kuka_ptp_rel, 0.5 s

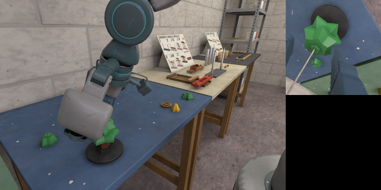R joints -43 6 125 -11 27 7, 397 317 909, 33 19 -92, -70 71 -11, 68. Torso joints 30. Camera 66 435 1125, 73 -56 -38, -61 -79 1

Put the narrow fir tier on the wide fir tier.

PTP_REL {A1 10.07, A2 -9.21, A3 9.09, A4 6.61, A5 -0.66, A6 -11.63}
